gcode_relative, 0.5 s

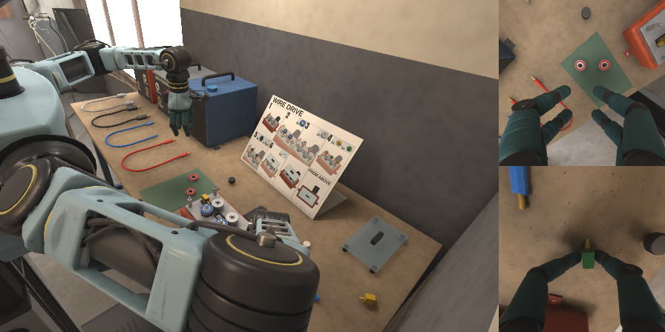R 358 -346 844, -1 0 -100, -95 -30 0, 15, tips 19 -8 130, 19 23 136, -19 66 131, -19 -66 131. L 438 150 1042, 0 0 -100, -64 -77 0, 28, tips 19 22 131, 19 -22 131, -19 -21 131, -19 22 131. Base. Camera 92 -562 1456, 55 60 -58, 76 -65 6

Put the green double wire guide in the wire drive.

T1 G91 G1 X0.0 Y0.0 Z0.0 A0.0 B0.0 C0.0 S38.4
T1 M100 (thumb) 0.0 -14.8 1.2
T1 M100 (index) 0.0 3.1 -1.0
T2 G91 G1 X0.0 Y0.0 Z0.0 A0.0 B0.0 C0.0 S28.1
